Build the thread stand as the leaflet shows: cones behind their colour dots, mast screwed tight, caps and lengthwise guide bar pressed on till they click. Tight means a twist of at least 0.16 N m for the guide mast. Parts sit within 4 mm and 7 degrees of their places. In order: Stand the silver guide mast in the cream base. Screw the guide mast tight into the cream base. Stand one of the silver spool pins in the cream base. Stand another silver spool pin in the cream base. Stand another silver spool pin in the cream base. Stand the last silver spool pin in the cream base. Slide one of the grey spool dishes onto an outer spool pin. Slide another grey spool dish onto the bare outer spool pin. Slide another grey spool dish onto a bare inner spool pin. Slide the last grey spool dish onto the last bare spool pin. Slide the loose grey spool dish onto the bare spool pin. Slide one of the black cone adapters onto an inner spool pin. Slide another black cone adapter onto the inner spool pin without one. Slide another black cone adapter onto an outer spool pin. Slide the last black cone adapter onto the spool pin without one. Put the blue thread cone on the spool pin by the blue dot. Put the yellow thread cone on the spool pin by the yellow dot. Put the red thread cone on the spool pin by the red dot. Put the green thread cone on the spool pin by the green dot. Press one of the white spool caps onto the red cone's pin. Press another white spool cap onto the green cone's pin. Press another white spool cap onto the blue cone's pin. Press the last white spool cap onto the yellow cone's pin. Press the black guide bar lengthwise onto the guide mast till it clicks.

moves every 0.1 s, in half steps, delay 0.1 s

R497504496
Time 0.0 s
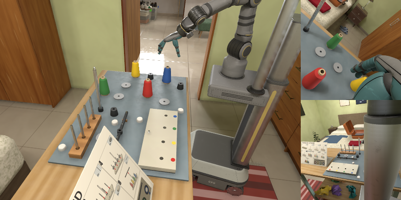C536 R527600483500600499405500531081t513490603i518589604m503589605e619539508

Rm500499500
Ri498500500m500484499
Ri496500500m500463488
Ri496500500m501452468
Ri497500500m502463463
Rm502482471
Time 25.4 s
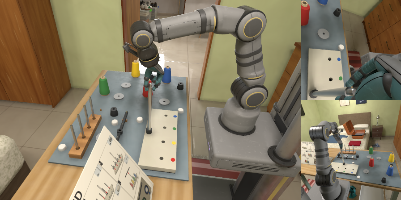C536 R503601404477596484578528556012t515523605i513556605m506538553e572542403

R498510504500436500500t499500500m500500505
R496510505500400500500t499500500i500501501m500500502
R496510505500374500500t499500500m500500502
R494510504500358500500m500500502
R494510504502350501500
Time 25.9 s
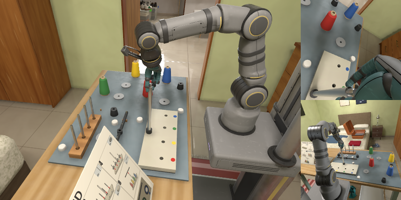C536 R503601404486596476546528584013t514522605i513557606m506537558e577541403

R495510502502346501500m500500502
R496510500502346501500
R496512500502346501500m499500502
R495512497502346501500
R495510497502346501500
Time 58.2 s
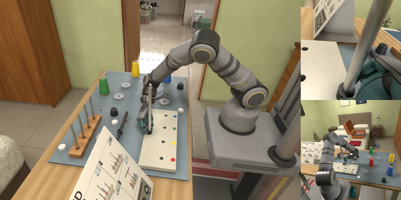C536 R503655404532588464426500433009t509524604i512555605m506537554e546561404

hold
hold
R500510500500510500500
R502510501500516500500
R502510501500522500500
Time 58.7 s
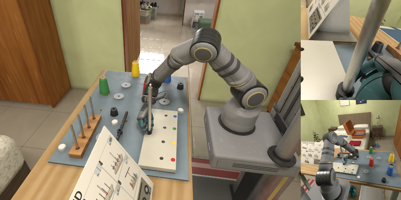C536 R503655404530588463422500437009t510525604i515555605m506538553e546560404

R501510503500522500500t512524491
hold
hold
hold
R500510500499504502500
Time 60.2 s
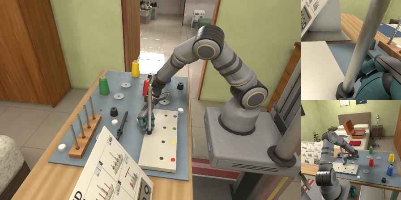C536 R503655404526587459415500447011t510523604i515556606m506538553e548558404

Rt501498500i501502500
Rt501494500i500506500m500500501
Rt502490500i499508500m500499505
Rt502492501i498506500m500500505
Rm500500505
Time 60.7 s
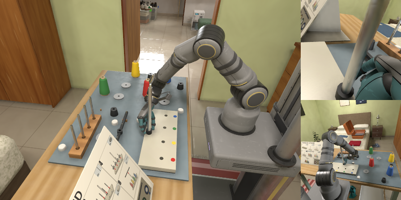C536 R503655404526587459415500447022t511516604i515564606m506537555e548558404

R500506500i498501500m500500505
R500490500t501500500e511488492
R500468500t501507500i499495500m500499503e523476489
R502442501t501506500i500494500
R502414501i500494500
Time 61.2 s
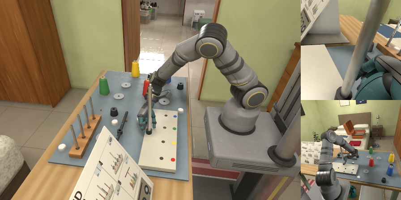C536 R503651404526588459415500447022t513515605i513563606m506536562e550556403

R500388500t500503499i500496499
R499368502t500510498i501490498m500500499
R499360502t500501500i500498500m500500501
R501366503t500505499i501494499m500500499
R502384501t500497501i500504501m500500501
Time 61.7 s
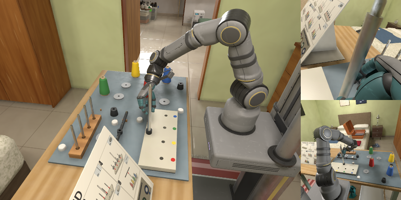C536 R503626404525588459415500447010t513523604i513555605m506536562e564546403

R502406501
R502432501
R499458502
R499482502
hold
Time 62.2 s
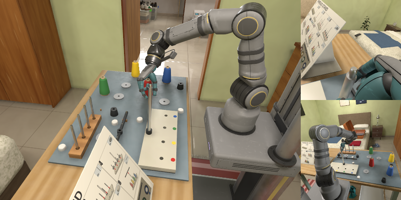C536 R503608404525588459415500447014t513521605i513558606m506536562e575541405

hold
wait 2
Rt500499500i499501500
Rt500494501i500508501m499501507
Rt500484501i500515501m498509525
Rt500476500i501525500m498532540
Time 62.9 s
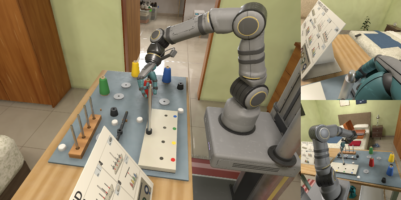C536 R503607404526587459415500447019t513518605i513562606m505536566e576541405

Rt500474498i503523498m497550535
Ri505516497m499546518
Rm501523504
Rm501511499
hold
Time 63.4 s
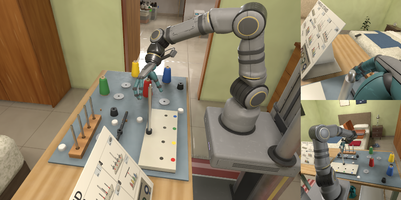C536 R503607404526587459415500447081t513490603i517586605m503585605e576541405

hold
R491512509502504501500t500510501i500496500m500493500
R485516517505510503500t500515501i500491500m500488500
R474518530507518504500t500515501i500491500m500488500
R469522536509524504500t500512500m500488500
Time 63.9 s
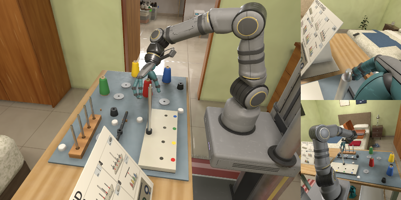C536 R502607406524588459414500450067t513500605i518578607m503581605e576541405

R468522538509524504500t500512500i500494499m500488500
R473522533509520504500t500513500i500491499m500488500
R482518523t500512500i500490500m500488500
Rt500503500i500489500m500493500
Rt500503500i500495500m500495500
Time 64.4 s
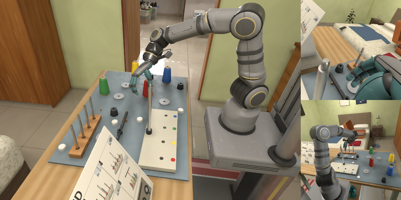C536 R496609412516591461408500461035t513517605i518566605m504563605e574541405

R498512504500502500500t500502500i500494500m500496500
Ri500498500m500499500
Rt501511497i500492498m500496499
Rt500502500i500497500m500499500
R499514502501502498500t500499500i500499500
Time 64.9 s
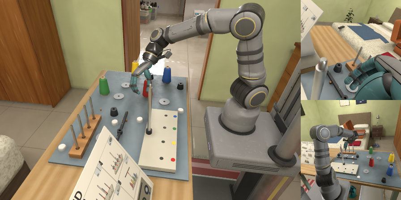C536 R496609412516591462407500462022t513523604i518557605m504559605e574542405

R494520504507504490500i500502501
R487532509514508480500
R476544517524516469500e465514490
R463554526534524461500e453520491
R448558535544534459500e445526493
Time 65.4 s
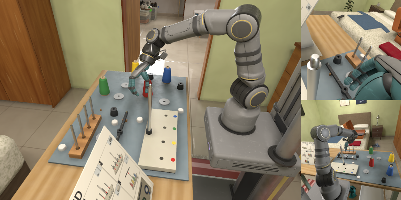C536 R494612414524592468406514468026t513520604i518558605m504558605e571543404

R431560542551542463500e436532498
R413560547555550473500e430538502
R394554549557554488500e428544505
R377548547554558504500e429550510
R364538541547558518500e432554516
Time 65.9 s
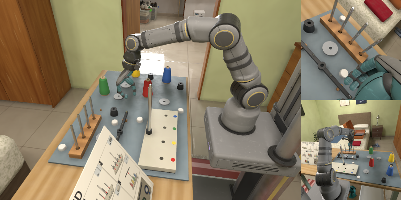C536 R480622423538592490408539506026t513520604i518558606m504558605e559549404

R361528535538556532500e439556521
R363516529526550542500e447554523
R373508523517544546500e456548523
R390502520509538546500e464542520
R412500515503530539500e473534518
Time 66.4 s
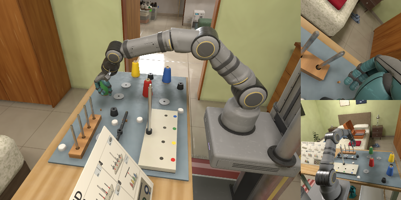C536 R453624430517599501412515545026t513520604i518558606m504558605e546560408

R438500512500522531500e482524514
R462502506
hold
R493510501
hold
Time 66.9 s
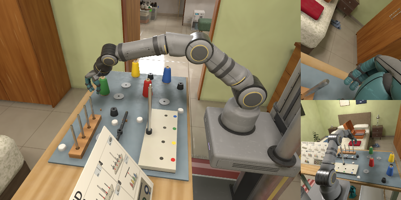C536 R442623431501600500417501555026t513520604i518558606m504558605e542565410

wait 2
R496524494
R492540485
R485556475
R481564471t500503500i500496500m500497500
R482562473499500502500t500505500i500494500m500495500
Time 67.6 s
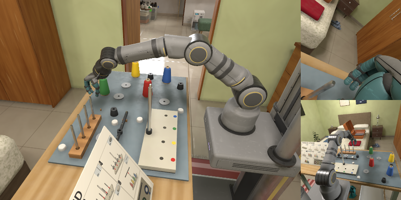C536 R441626429500600500417500555026t513520604i518558606m504558605e541567409

R485554477
R491538487t500504500i500494500m500495500
Rt500504500i500494500m500495500
Rt500504500i500494500m500495500
Rt500504500i500494500m500495500
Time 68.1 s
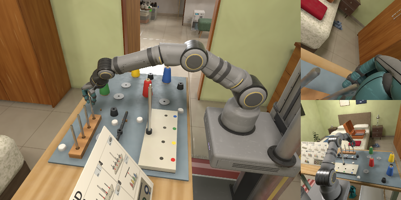C536 R438634425500600500417500555013t513525604i518550606m504552605e538571407

R500512500t500504500i500493500m500495500
Rt500501500i500496500m500495500
Rt500499500i500499499m500495500
Rt500503499i500495498m500500499
Rt501508498i499493498m500500499
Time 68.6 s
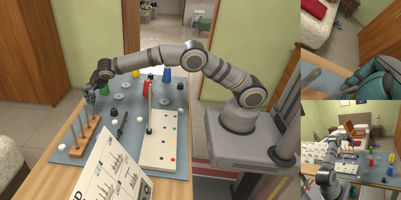C536 R438634425500600500417500555005t513527605i518546606m504545605e538571407

Rt501514496i499493497m500499498
Ri499496498
Rt501512496i500495498m500495498
R500508500
R500492500t501510497
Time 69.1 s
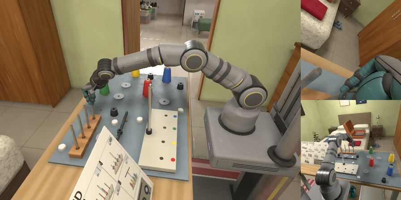C536 R438634425500600500417500555000t513531604i517541605m503546605e538571407

R500470500t501507498i499497499m501494497
R503440499500506500500t500505498i499500500
R508416493500512500500
R521396470500522500500t500506498m500495498
R536390444500528500500m500494497
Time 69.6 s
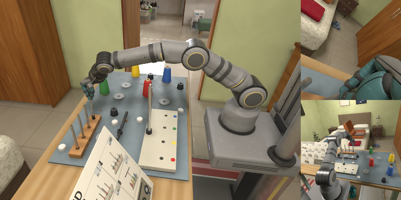C536 R438625425499600500418500557000t513531604i517540605m503546605e539569407

R556408412500532500500
R574436385501534498500t500508498i500499500m501493497
R585468366501536498500t500509497i500498499
R593490359501536498500i500497499
R604504364500536500500i500498499
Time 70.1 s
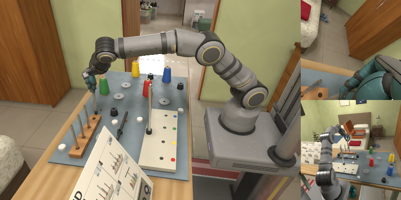C536 R449607407499600500431500573000t513532604i517540605m503546605e547559397

R618508377500536500500m501492496
R639510403501536498500
R655512433501536498500
R665512471501536498500t501510497i500501500
R671512501501536498500
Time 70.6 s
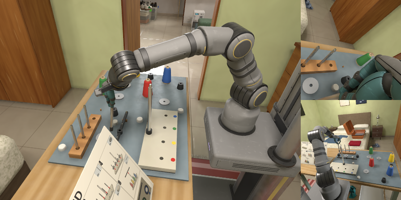C536 R472606384499600500451499587000t512531604i517538604m503546605e562550388

R672506526501536498500i500496498m500493496
R671514537499536497500
R661538540499536497500
R644562537499534497500
R612590530502530496500
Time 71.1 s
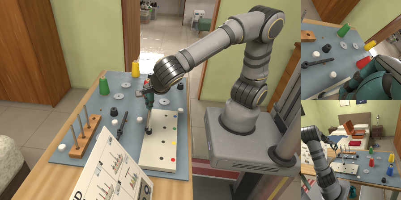C536 R505607387498600500473500596000t512530604i518537603m503545605e583540397

R576600522502526496500
R544594515502520496500t501511497i499497499m501492497
R522578509501516498500
R511554505
Rt501510497i499497499m501493497
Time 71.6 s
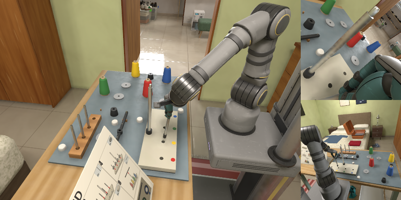C536 R520622391500600501489499599000t512530604i518537604m502545605e586539399

R501520503t501508498i499498499m501494497
hold
hold
hold
R492514503497500496500
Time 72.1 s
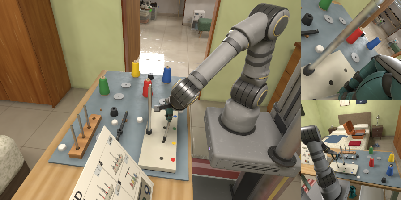C536 R521625391500600501491499600000t512530605i517537604m502545606e585540398

R486518502497500492500
R480520504498500490500
R480522504499500488500
R482522505498500490500
R485524504498500490500
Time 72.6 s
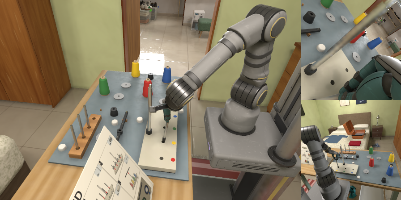C536 R519626391504600500491501600000t512530605i517537604m503545606e582540396

R488522503
R492522503
R496522503
R499522502
R499520502
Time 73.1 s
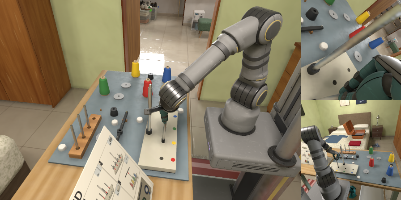C536 R517629392509600499491502600000t512530605i517537604m503545606e579541394

hold
R499514502
hold
hold
R499518502
R499526502
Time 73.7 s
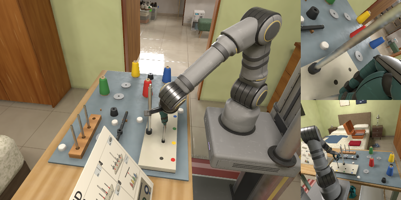C536 R517630392508600499491502600000t512530605i517537604m503545606e578542394

R499532502
R499534502t500506498m501495497
R499530502t500502499i500499500m500498499
Rt500499500i500501500m500501500
Rt500499500i500502501m500501500
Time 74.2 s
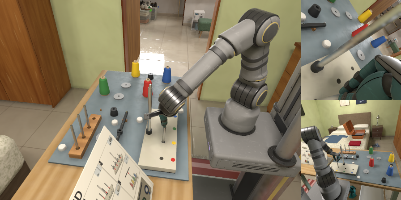C536 R517633392508600499491502600000t512529605i517537604m502546605e576542392

Rt501498500i500503501m500502500
Rt501498500i500503501m500502500
Rt501495500i500508501m500506500
Rt500492500i500517502m500510500
Rt500494500i500514501m501508500
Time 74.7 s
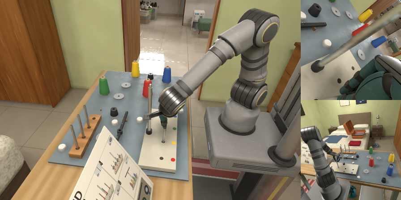C536 R517634392508600499491502600008t512525605i517541605m502550606e576542392

Rt500498500i501513500
Ri501507499
hold
hold
hold
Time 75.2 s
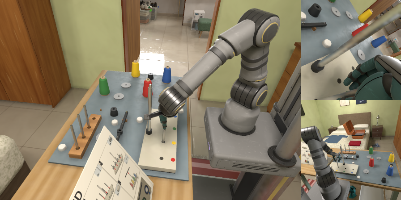C536 R517634392508600499491502600022t512522605i518556605m503557606e576542392

hold
hold
R500494500
R500472500t500499500i500501500m500501500
R497440501500496500500t500498500i500502500m500502500
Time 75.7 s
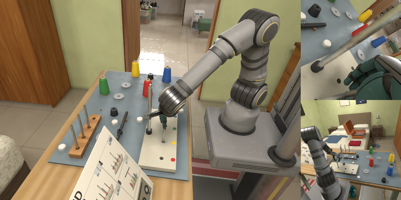C536 R517633392508600499491502600023t512522605i518557605m503557606e576542392

R490418497500488500500
R458406486499474502500
R422410473499462502500
R384434459499454502500
R359462451501450503500
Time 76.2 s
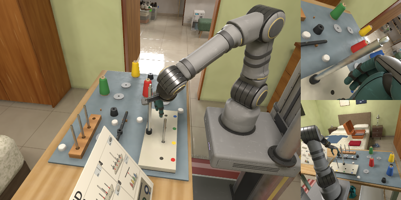C536 R510615389508600500477502597026t512520605i518559605m503559606e581540396

R343486448500446504500
R336502453499446506500
R331510473497446505500
R331512500497446505500
R339514542497444505500
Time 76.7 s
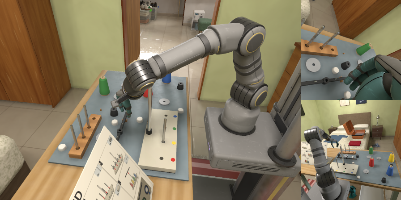C536 R479610380506600502445502583026t512520605i518559605m503559606e566547388

R351514578497444505500
R370504612496444507500
R384506633496446507500
R396514641496446507500
R406526639497448505500
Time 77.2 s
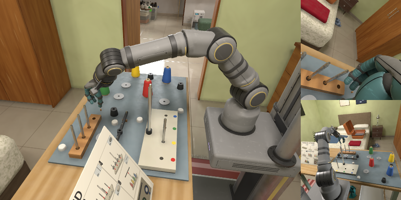C536 R452611396504600502418502558026t512520605i518559605m503559606e552556393

R422546620497454505500
R440570595497460505500
R462574564497470505500
R480568537498478504500
R491550518
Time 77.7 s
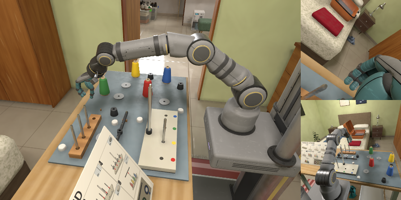C536 R439619416501600501405501532026t512520605i518559605m503559606e542565407

hold
hold
hold
hold
hold
R499526493
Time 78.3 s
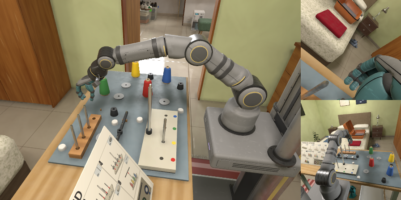C536 R438623417500600501404500529026t512520605i518559605m503559606e541566409

R497540483
R493558472497498501500
R492564467t500505500i500497500m500496500
R493562468t500507500i500495500m500494500
R493554472i500495500m500494500
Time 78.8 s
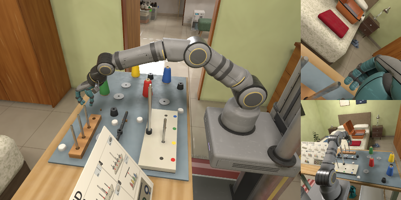C536 R437628414500600500404500528025t512521605i518558605m503558606e540568408

R497538483t500506500i500495500m500494500
Rt500506500i500495500m500494500
Rt500506500i500495500m500494500
R500514500t500506500i500494500m500493500
Rt500506500i500494500m500493500
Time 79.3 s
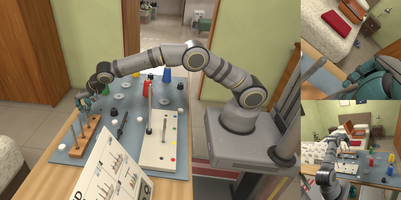C536 R436634410500600500404500528007t513530605i518551606m503549606e539570406

Rt500504499i500498499m500498499
Rt501508497i500496498m500499498
Rt501512495i499494497m500499498
Ri499493497
Rt501512496i499491497m501496499
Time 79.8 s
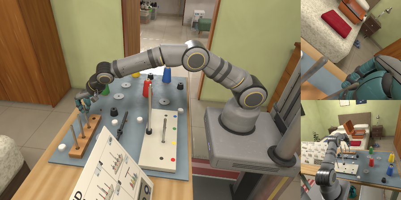C536 R436634410500600500404500528002t513533605i518549606m503546605e539570406

Rt502511496m501496498
hold
R499508502
R499492502
R501470503
R503440504500492500500
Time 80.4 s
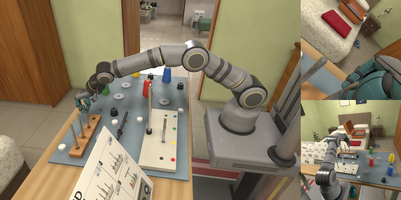C536 R436634410500600500404500528001t513534605i518549606m504545605e539570406

R510414507500484500500
R532394522500472500500
R558388541500464500500
R591408564500458500500
R616436581500456500500
